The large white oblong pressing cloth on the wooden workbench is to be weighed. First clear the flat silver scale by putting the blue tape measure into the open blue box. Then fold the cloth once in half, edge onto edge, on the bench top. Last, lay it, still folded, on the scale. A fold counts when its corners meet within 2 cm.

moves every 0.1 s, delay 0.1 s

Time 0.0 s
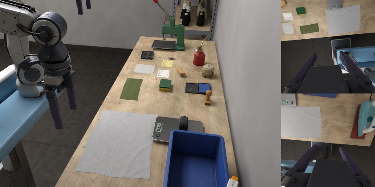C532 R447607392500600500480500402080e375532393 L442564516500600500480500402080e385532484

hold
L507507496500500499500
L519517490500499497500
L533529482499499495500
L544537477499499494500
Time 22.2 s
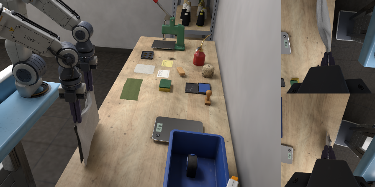C532 R443637425500600500400500506002e385534401 L446637479500600500400500506002e386532484

R486501499
hold
hold
hold
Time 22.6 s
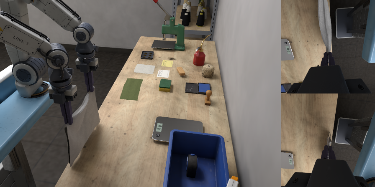C532 R436638424500600500402500518002e380533399 L447638478500600500402500518002e387532484

hold
hold
hold
hold
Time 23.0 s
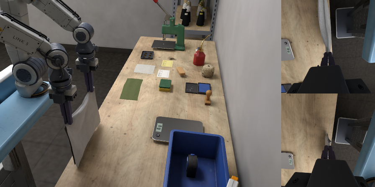C532 R436638424500600500402500519002e380533399 L447638478500600500402500518002e387532484

hold
hold
R509506498 L508506499
R518513496 L518512498
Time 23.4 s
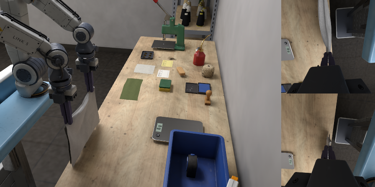C532 R436638424500600500402500519002e380533399 L447638478500600500402500518002e387532484

R529521493 L529520496
R536526492 L537526495
R540530491 L540530494
R542533491 L543533494
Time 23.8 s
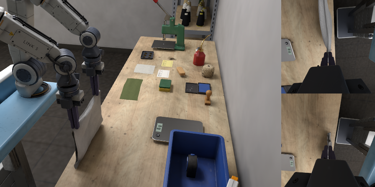C532 R443643422500600500402500519002e388535402 L454643477499600500402499518002e397533483

R543536491 L544535493
R543537492 L544536493
R544538492 L544538492
R544538492 L544538492
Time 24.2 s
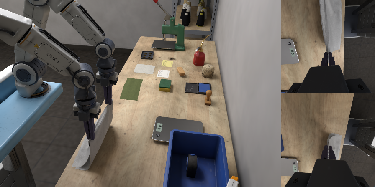C532 R457653420499600500402499518002e404541404 L467653475499600500402499518002e416538481

R544539492 L544539492
R544539492 L544538492
R542537493 L542536493
R539533493 L539533493
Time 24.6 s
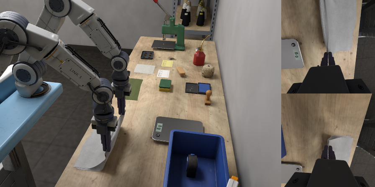C532 R471666417499600500402499519002e419551405 L481665473499600500402499518002e433547478

R535529493 L535529494
R532525494 L532526494
R529523494 L530523495
R528521495 L528521495
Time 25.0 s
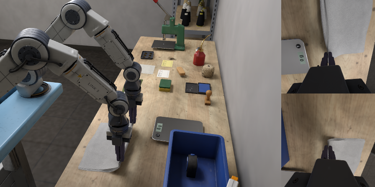C532 R482675415500600500402500518002e430562405 L493675470499600500402499518002e444557477

R526520495 L527520495
R524518496 L524518496
R517512497 L517512497
R510507498500500500532 L509507498500500499532
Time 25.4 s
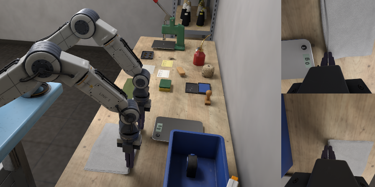C532 R491682413500600500402500518002e436570405 L501682469499600500402499518002e451565476

hold
hold
R500500500
hold
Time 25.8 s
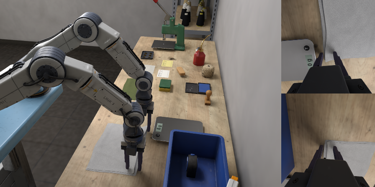C532 R493684413500600500402500518034e438573404 L504683468500600500402500518034e453567475

hold
R500489500 L500489501
R499479500500499500500 L499479501
R496469501499495499500 L496468501499495500500
R492465503499489499500 L491465500499490500503
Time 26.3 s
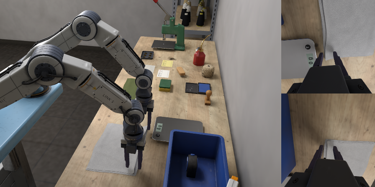C532 R493680413500600500402500518034e437571404 L504680468500600500402500518034e451566475

R485470505500480500500 L485470501499480500500
R479477507500472500503 L479477501500472500500
R475485508500465501500 L473485501500464501500
R473490509500460500503 L471490501500460501500
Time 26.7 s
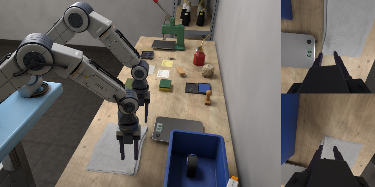C532 R489671414501600500400500497037e431564405 L499671469501600500400501497037e446559476

R472493509500457500500 L469493502500458501500
R471494509500456500500 L469495502500457501504
R471495509500456501500 L470495502500456500500
R471495510499456501504 L470495501500456500500
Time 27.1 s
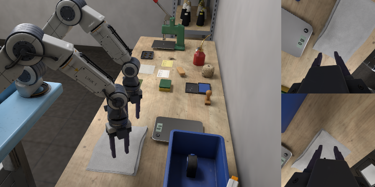C532 R480669417501600500412501453039e426558406 L490668469500600500412500453041e440553477

R470495510499456501500 L470495501500456500500
R470495509500456500500 L469495502500456501503
R469496509500458500500 L468496502500458501500
R469498509500461500500 L467498502500460501500
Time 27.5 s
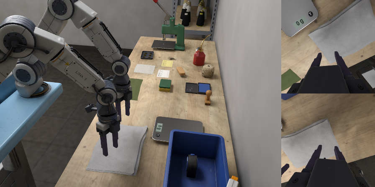C532 R471667420500600500444500417043e420553407 L480667470500600500443500418044e434548477

R469501509500466500500 L467501503500466500500
R468505508500473501503 L467505504500472500500
R470509507500482501500 L469509504500482500500
R473512506 L473512504
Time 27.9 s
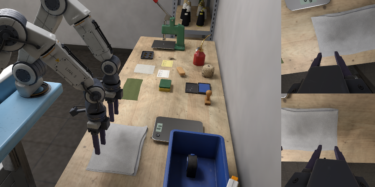C532 R461668423501600500476500403046e415549409 L470668471500600500476500403044e428544478

R481510504 L481510503
hold
hold
hold
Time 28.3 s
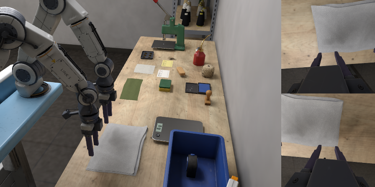C532 R455671424500600500482500402046e413548410 L464670472500600500481500402044e427544478

hold
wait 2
R500509499 L500509500
R501518499 L501519499
R501528498500501500500 L502528499
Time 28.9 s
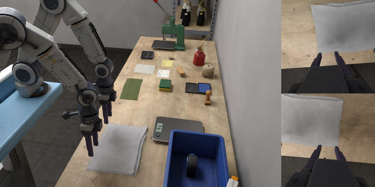C532 R455672424500600500482500402046e414548410 L464671472500600500481500402044e427544478

R502532498 L502532499
R502529498 L502529499
R501525499 L501525500
R500520499 L501520500
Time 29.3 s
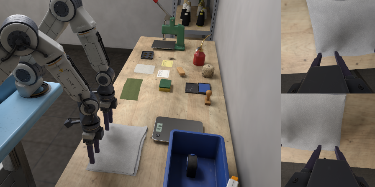C532 R455681424500600500481500402046e420553412 L465681472500600500481500402044e435549476

R500516500 L500516500
R500511500 L500511500
hold
R500502500500500500497
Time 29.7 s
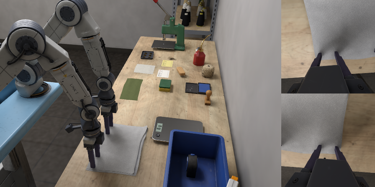C532 R456686424500600500481500402046e423557413 L465686472500600500481500402044e440553476

R500502500500500500509
hold
hold
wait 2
R500502500500500500496 L500502500500500500497
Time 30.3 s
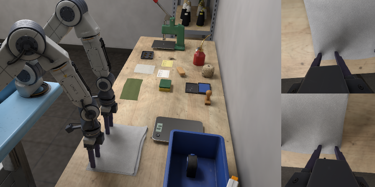C532 R456686424500600500481500402045e423557413 L465686472500600500481500402044e440553476

R500502501 L500502499
R500501502500500500496 L499502498500500500496
R500502502 L499502497
R500502502500500500497 L499502497500501500497
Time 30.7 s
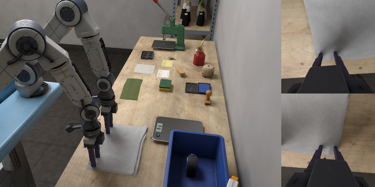C532 R456686424500600500481500402038e423557413 L465686471500600500481500402038e440553475

R500502503 L499502497
R500502503500500500497 L499502498500500501496
R500502503 L499502497
R500502502500500500496 L499503498500500500497
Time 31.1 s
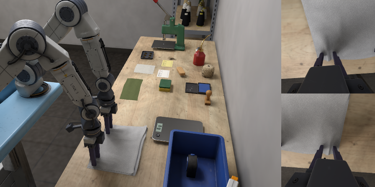C532 R456686425500600500481500402032e423557413 L464686471500600500481500402031e440553475

R500502502 L499502497
R500503502500500500497 L499502497500500500497
R500502503
R500502503500500500497 L499503497500500500497
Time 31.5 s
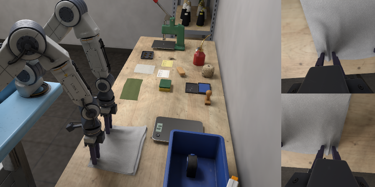C532 R456686425500600500481500402025e423557414 L464686470500600500481500402025e440553474

R500503503
R500503503500500500496 L499502497500500500496
R500502503 L499502497
R500502502500500501497 L499502497499500501497
